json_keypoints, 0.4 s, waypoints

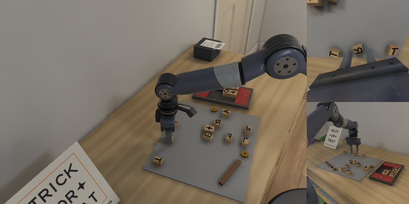R 610 368 840, 0 0 -100, -62 78 0, 40. Camera 138 851 1553, 58 -52 -63, -71 -70 -7
{"arm": {"points": [609.7, 368.2, 959.5, 628.5, 344.8, 839.6, 591.3, 391.5, 839.5]}}

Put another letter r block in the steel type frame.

{"arm": {"points": [609.7, 368.7, 950.6, 628.7, 345.4, 830.7, 591.5, 392.1, 830.6]}}
